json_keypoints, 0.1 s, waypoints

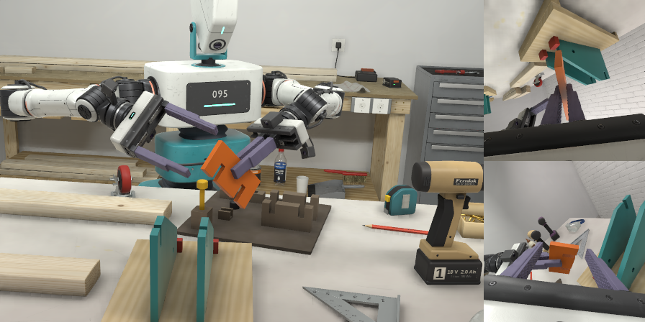R 619 -287 249, 80 55 -24, 27 -68 -68, 94. L 640 -216 203, 27 -87 -41, 96 23 13, 11. Base. Camera 1636 -761 553, -84 47 -28, 48 88 3
{"right": {"points": [523.0, -353.0, 277.6, 603.5, -247.7, 287.7, 633.8, -325.3, 209.5]}, "left": {"points": [608.0, -110.9, 252.2, 655.4, -212.0, 205.5, 625.1, -219.4, 201.4]}, "base": [0.0, 0.0, 0.000]}

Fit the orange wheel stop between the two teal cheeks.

{"right": {"points": [551.7, -331.4, 270.3, 632.7, -226.5, 279.8, 662.2, -304.3, 201.5]}, "left": {"points": [606.9, -110.2, 252.3, 648.8, -212.7, 204.9, 629.5, -217.4, 202.2]}}
